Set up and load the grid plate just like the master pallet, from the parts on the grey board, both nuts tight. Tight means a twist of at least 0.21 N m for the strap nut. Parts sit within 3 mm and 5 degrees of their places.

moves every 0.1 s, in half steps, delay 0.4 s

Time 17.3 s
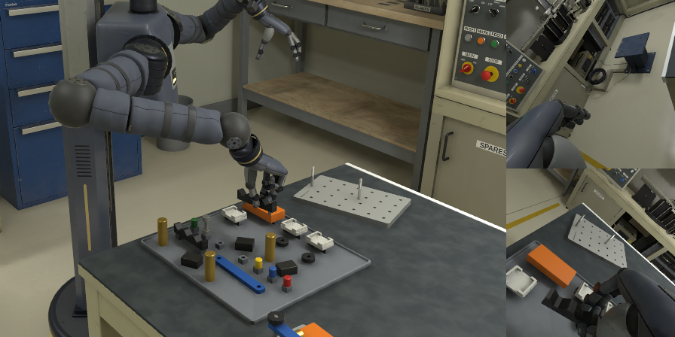C523 R512666594500600500571500571010t514533624i523558626m506559625r490541557l478541552e419602559 L523632771500600500400500497096t515512623i521394624m504394625r488393622l472396602e461625828

R577510590502486500500
R579510590500486498500
R579510590500488498500
R577512590500492498500
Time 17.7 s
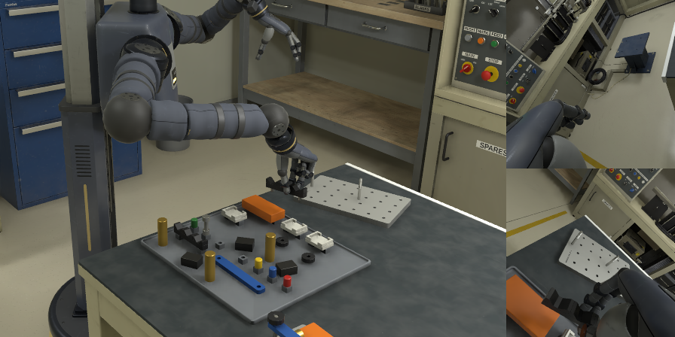C523 R529668615499600500563500578010t514533624i523558626m506559625r490542556l478541551e444608557 L523632771500600500400500497096t515512623i521394624m504394625r488393622l472396602e461625828

R573518586500494498500e599518552
R564528572500494498500e583514551
R549538553
R530542532500498498500
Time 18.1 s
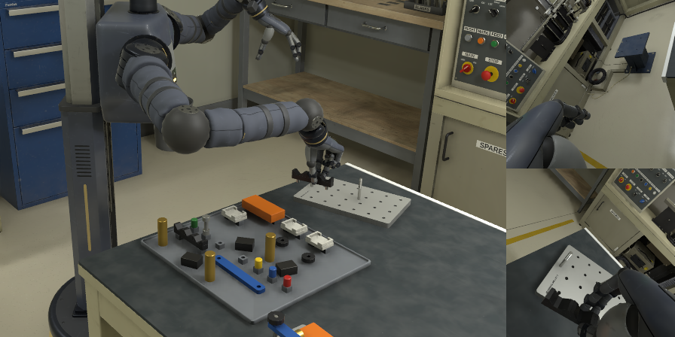C523 R547671635499600501555500583010t514533624i523558626m506559625r490543556l478542551e471615563 L523632771500600500400500497096t515512623i521394624m504394625r488393622l472396602e461625828

R511538513
R502528502
hold
hold
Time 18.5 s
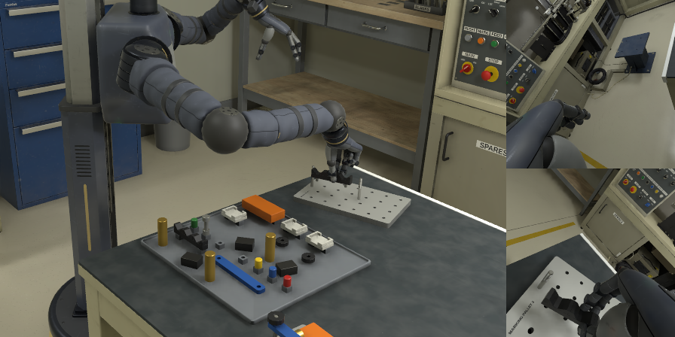C523 R559678650499600500552500585010t514533624i523558626m506559625r490543556l478542551e489620575 L523632771500600500400500497096t515512623i521394624m504394625r488393622l472396602e461626828

hold
R500502500
R500506500502502502500
R500510500504504504500
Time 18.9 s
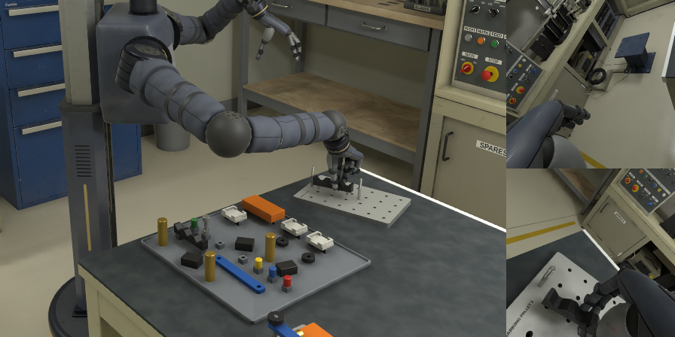C523 R560683651500600500552500586010t514533624i523558626m506559625r490543556l478542551e491623577 L523632771500600500400500497096t515512623i521394624m504394625r488393622l472396602e461626828

R500510500504504504500
R500510500504502504500t504524491i498486495
R500510500504502504500
R500510500
R500510500
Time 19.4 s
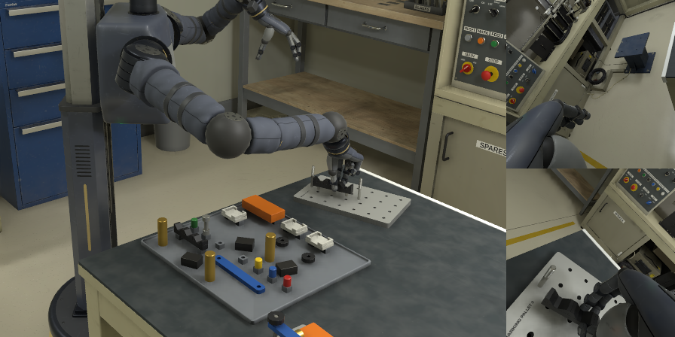C523 R560684651498600502553499584010t514533624i523558626m506559625r490543556l478542551e491624577 L523632771500600500400500497096t515512623i521394624m504394625r488393622l472396602e461626828

R500510500
R500512500
R500510500
R500508500
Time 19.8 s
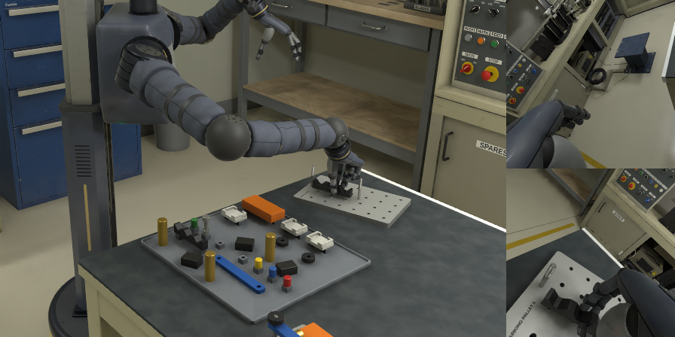C523 R560686651496600505555498584010t515533624i524558626m506559625r490543556l478542551e491625578 L523632771500600500400500497096t515512623i521394624m504394625r488393622l472396602e461626828

hold
hold
hold
R498502500t502512496i499493498m500495498
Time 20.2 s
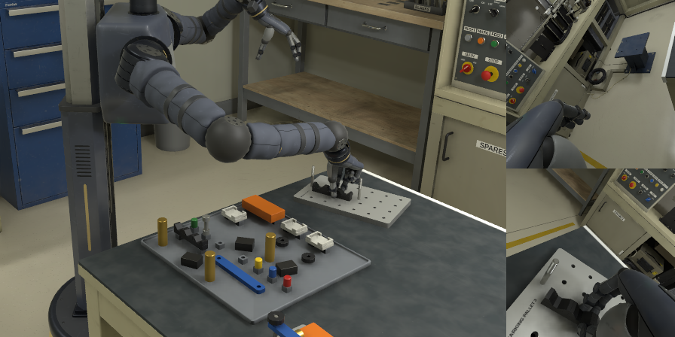C523 R560688651496600505555498584010t515533624i524558626m506559625r490543556l478542551e491626578 L523632771500600500400500497096t515512623i521394624m504394625r488393622l472396602e461626828

R498500500t500501500i500500501m500500501
Rt500499500i500501500m500501500
R500498500t500498500i499503500m500503500
R500486500t500497499i500505499m500504499
R496472496t500495500i500508499m500506500r500499502l500500502
R477458481t500496500i500505499m500503500r500499504l500499504
R456454464502502502500t500499500l500499503
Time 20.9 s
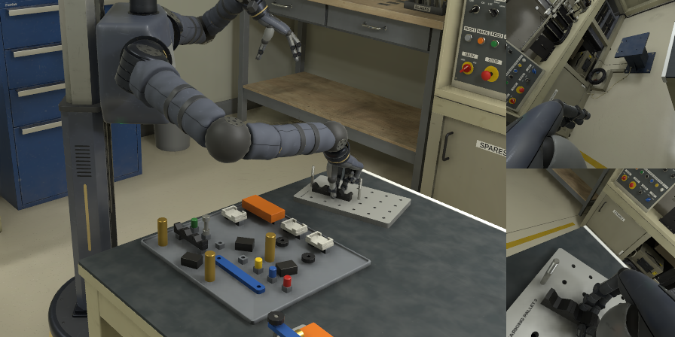C523 R560688651496600505554498584014t515531625i525560627m506560626r490543556l478542551e491626578 L523632771500600500400500497096t515512623i521394624m504394625r488393622l472396602e461626828

R431462446504504504500r500499506l501498504
R412476433504504506500l501499504e411468443
R404486425507506510500i500499500r500499505l501499503
R404488425509508512500r500500502
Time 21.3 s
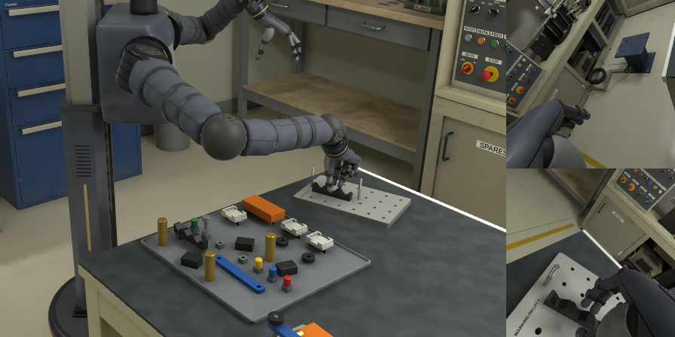C523 R557682649496600505555498584024t515527624i524566626m506566625r490541559l478541554e489624575 L523632771500600500400500497096t515512623i521394624m504394625r488393622l472396602e461626828

R403488423511510513500r500500501l500500501
R403488423513510515500r500500501
R403490423513512517500
R403490423513512517500
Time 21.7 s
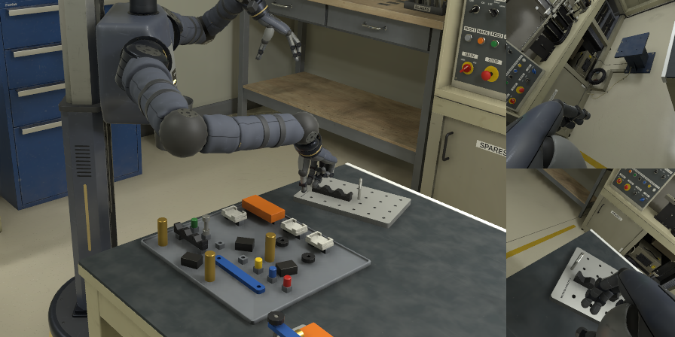C523 R537677633492599509559498581023t515527624i524566626m506565625r490540565l479539558e470617563 L523632771500600500400500497096t515512623i521394624m504394625r488393622l472396602e461626828

R403488423513512517500
R403488423513512517500e401464512
R403490421511510515500e401470518
R403490423511508511500
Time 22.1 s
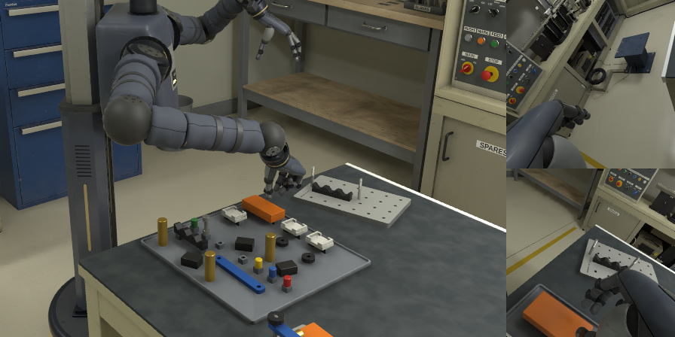C523 R516674617482597519566497575023t515527624i524566626m506565625r490540566l478539559e444609557 L523632771500600500400500497096t515512623i521394624m504394625r488393622l472396602e461626828

R404496425509508510500
R410504429504506508500
R429518442504502506500
R450534459502502506500
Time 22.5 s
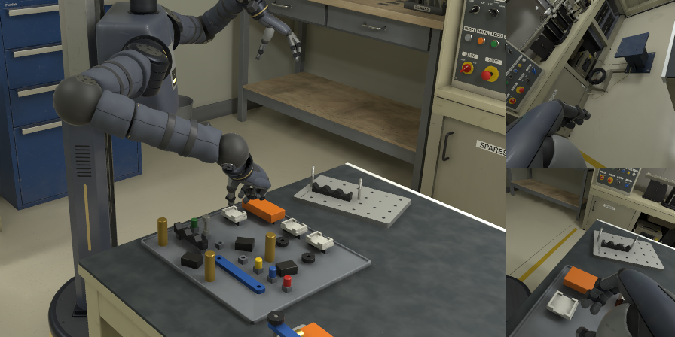C523 R494671600474592529572499569023t515527624i524566626m506565625r490540566l478539559e421600559 L523632771500600500400500497096t515512623i521394624m504394625r488393622l472396602e461626828

R473538476
R489532491500500502500
R498518498
hold
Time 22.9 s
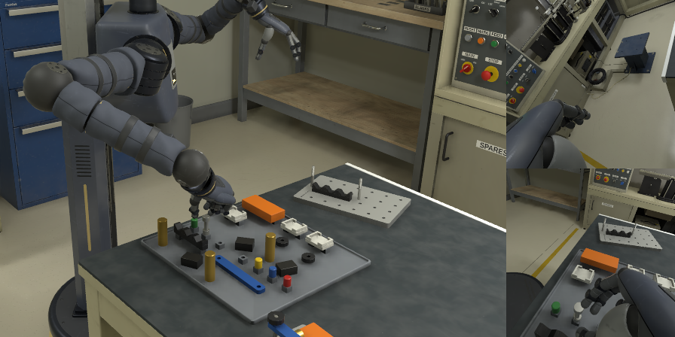C523 R476673586471589534575499566023t515527624i524566626m506565625r490540566l478539559e406596564 L523632771500600500400500497096t515512623i521394624m504394625r488393622l472396602e461625828

hold
hold
R500512500i500501500m500501500
R500522500
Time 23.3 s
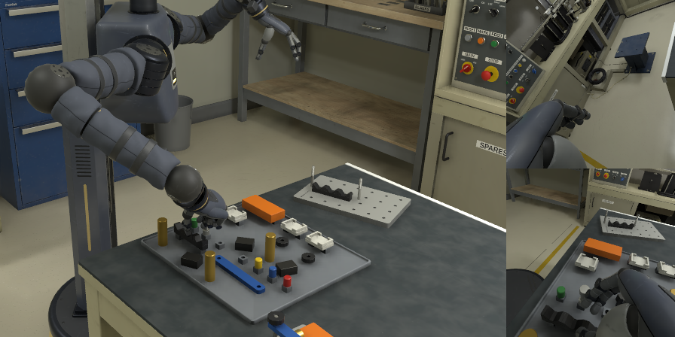C523 R474679584470589535576500566023t515527624i524566626m506565625r490540566l478539559e407597564 L523632771500600500400500497096t515512623i521394624m504394625r488393622l472396602e461625828

R500530500m500501500
R500532500
R500526500
R500516500
R500508500
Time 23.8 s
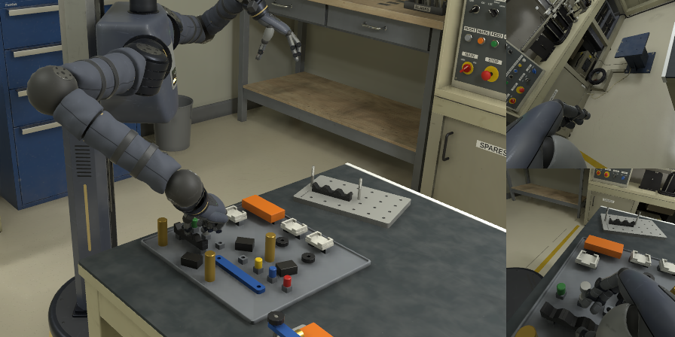C523 R474682584470589535575500566024t515527624i524566626m506566625r490540566l478539559e408597563 L523632771500600500400500497096t515512623i521394624m504394625r488393622l472396602e461625828

hold
hold
hold
hold
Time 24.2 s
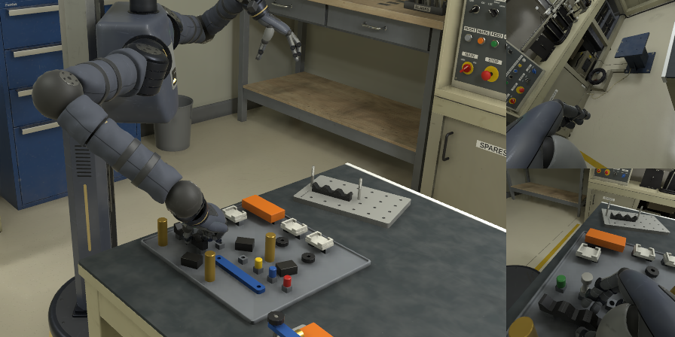C523 R474687584470589535575500566024t515527624i524566626m506566625r490540566l478539559e410599562 L523632771500600500400500497096t515512623i521394624m504394625r488393622l472396602e461625828

Rt500504500i500495500m500496500
Rt500505500i500494500m500495500
Ri500494500m500495500
Rt500504500i499494500m500495500
Rt500504500m500495500
Rt500501500i499498500m500499500
Rt501509497i499494498m500496498r500500499l501500499
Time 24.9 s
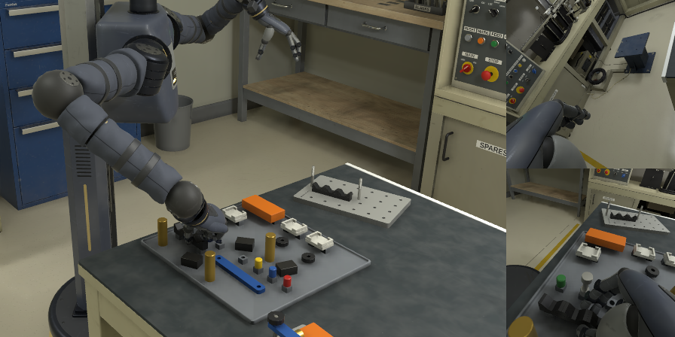C523 R474687584470589535575500566016t515531624i524562626m506562625r490540566l478539559e410599562 L523632771500600500400500497096t515512623i521394624m504394625r488393622l472396602e461625828

Rt502518494i498490496m499492496r500500497l501500497
R500498500t503524491i498487495m499489495
R500482500t502522491m499490495r500500497l501500497
R500464500t503523491i498487495m499489495r500500497
R504440504l501501498
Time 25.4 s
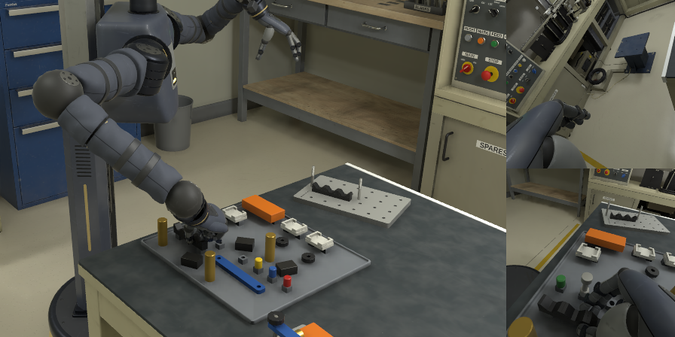C523 R474687584470589535575500566012t515532624i524559626m507560626r490540566l479539559e410599562 L523632771500600500400500497096t515512623i521394624m504394625r488393622l472396602e461625828

R511420509500498500500m500489495r500500497l500500498
R534414528500496500500
R561420547500496500500r500501497l500500498
R582440561500496502500
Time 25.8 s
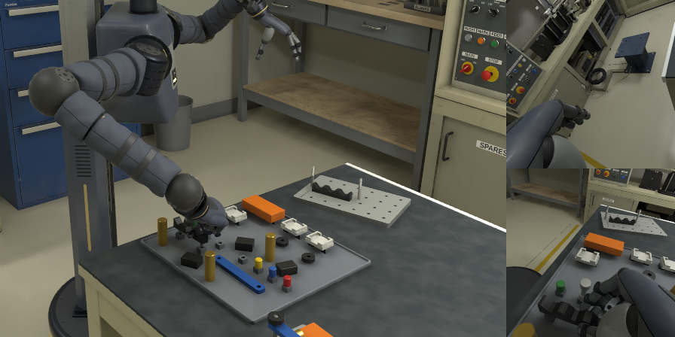C523 R474681584470589535576500566010t515533624i524559626m506559625r490540562l479539555e408598563 L523632771500600500400500497096t515512623i521394624m504394625r488393622l472396602e461625828

R592462571502494502500
R597480577502492500500r500501498l500501499
R599492578500492498500
R599496578500490498500
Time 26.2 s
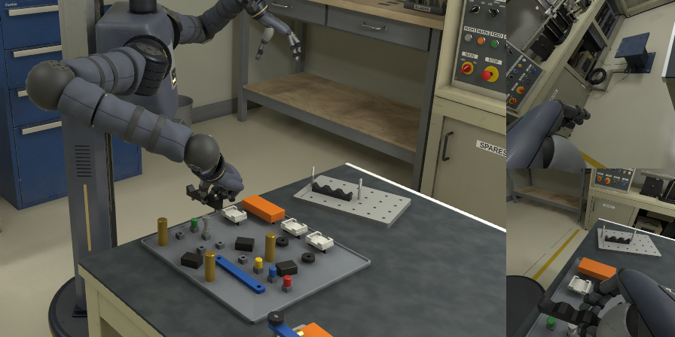C523 R484663592470589533574500567010t515533624i524558626m507559625r490540558l479540553e408595563 L523632771500600500400500497096t515512623i521394624m504394625r488393622l472396602e461625828

R599496578502490500500r500501499l500501499
R599498576500490500500
R599498576500488498500
R599498578500488498500
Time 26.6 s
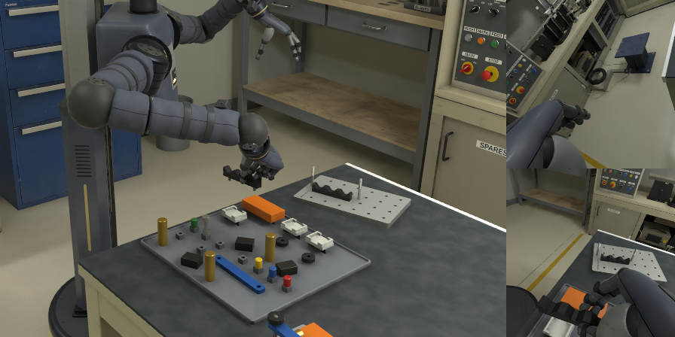C523 R505660609467589531569500572010t515533624i524558626m507559625r490541557l478541551e428601557 L523632771500600500400500497096t515512623i521394624m504394625r488393622l472396602e461625828

R599498578500488498500
R599500576500490498500
R599504576500492498500e614522562
R596516575500492498500e610514572
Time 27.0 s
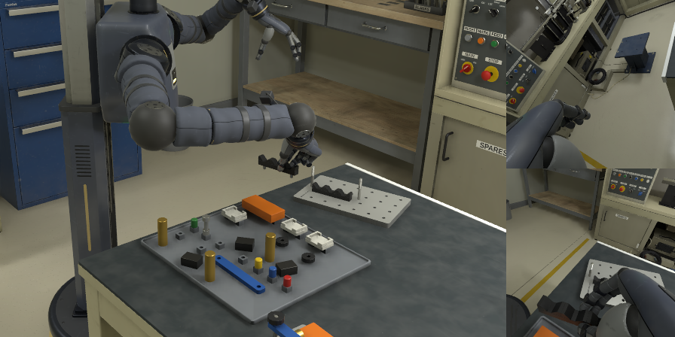C523 R527659626464589528562500578010t515533624i524558626m507559625r490542556l478542551e456612558 L523632771500600500400500497096t515512623i521394624m504394625r488393622l472396602e461625828

R592528573500494498500
R582550565500496498500
R567570552500496498500
R544580532
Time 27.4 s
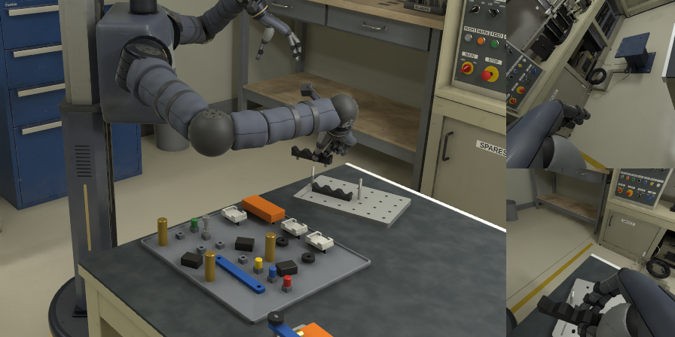C523 R551660646462589525555500583010t515533624i524558626m507559625r490542556l478542551e489620575 L523632771500600500400500497096t515512623i521394624m504394625r488393622l472396602e461626828

R521578513498498498500
R508560502
R502540498
R500520498e498502500
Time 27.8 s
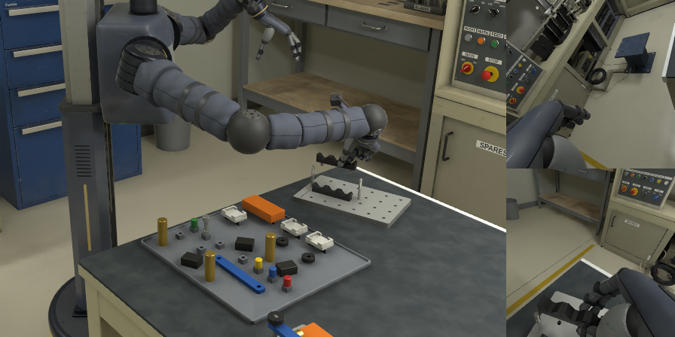C523 R565672658461589524552500585010t515533624i524558626m507559625r490542556l478542551e502625588 L523632771500600500400500497096t515512623i521394624m504394625r488393622l472396602e461626828

hold
R500500498
hold
hold
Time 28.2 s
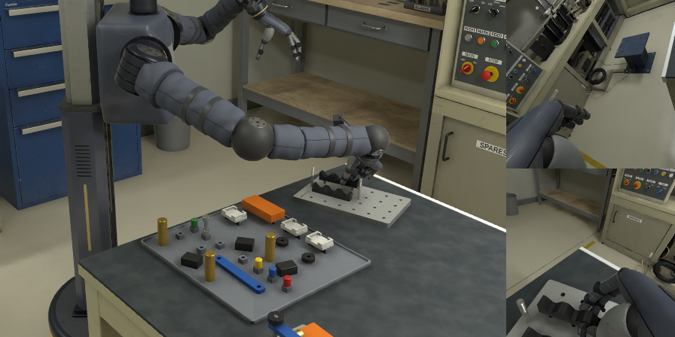C523 R567684659461589523552500586010t515533624i524558626m507559625r490542556l478542551e504632594 L523632771500600500400500497096t515512623i521394624m504394625r488393622l472396602e461626828

R500504500502504502500
R500508500504506504500
R500510498
R500510500
R500510500
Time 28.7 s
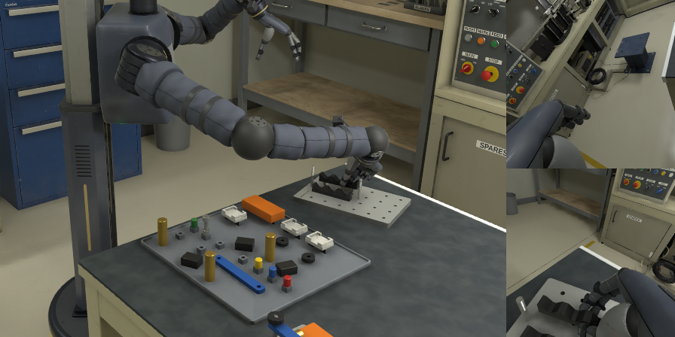C523 R567684659461589523552500585010t515533624i524558626m507559625r490542556l478542551e504631594 L523632771500600500400500497096t515512623i521394624m504394625r488393622l472396602e461626828

R500510500
R500510500
R500510500
hold
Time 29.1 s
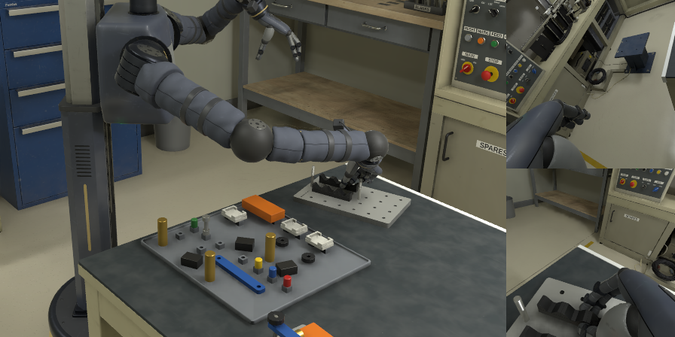C523 R567686659460588526554499584010t515533624i524558626m507559625r490542556l478542551e503633594 L523632771500600500400500497096t515512623i521394624m504394625r488393622l472396602e461626828

hold
Rt501513496i499493498m499494498
Rt500501500i500499500m500499500
R500500498t500499500i500501500m500501500
